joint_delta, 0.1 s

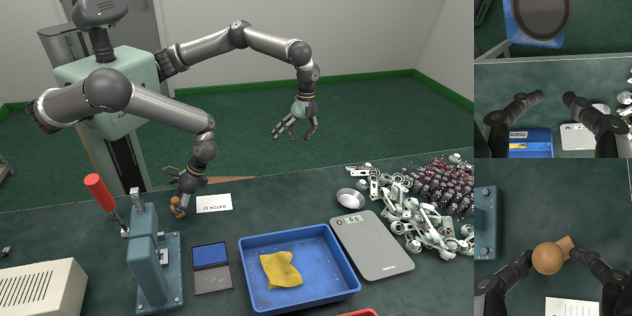R joints 120 0 -133 97 -74 40 35, 448 -138 40, -27 -42 -87, -72 68 -11, 40, tips 0 -30 145, 23 102 130, 0 28 146, -23 102 129. L joints 118 28 -123 58 -76 34 -23, 692 297 163, 12 -14 -98, 79 61 1, 22, tips 0 21 145, 23 -102 129, 0 -19 147, -23 -102 129. Torso joints 557. Camera 941 -516 759, -42 63 -65, 83 55 0

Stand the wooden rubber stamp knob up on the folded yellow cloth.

R510571538565525437602501t500500500i500501499m500500500r500500500 Lt500501500i500500500m500500500r500500500
